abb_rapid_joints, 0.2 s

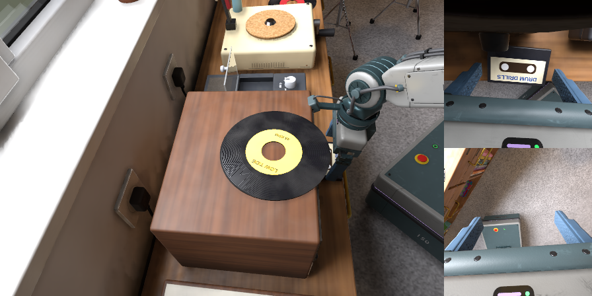R joints 48 0 67 0 -115 0, 725 -240 364, 0 0 -100, 0 -100 0, 110. L joints -32 48 88 40 -49 44, 260 589 35, 13 11 -99, 65 -76 0, 108. Torso joints 916. Camera 60 955 598, 54 -28 -80, -60 -79 -14
T_ROB_R: MoveAbsJ [48.1,0.1,67.4,0.0,-115.4,0.0], vmax, fine, tool0;
T_ROB_R: g_MoveTo 110.0;
T_ROB_L: MoveAbsJ [-32.4,47.6,88.4,40.2,-48.9,44.4], vmax, fine, tool0;
T_ROB_L: g_MoveTo 108.3;
Set_torso [915.8];

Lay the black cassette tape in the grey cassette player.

T_ROB_L: MoveAbsJ [-31.5,46.4,87.2,39.3,-48.7,43.6], vmax, fine, tool0;
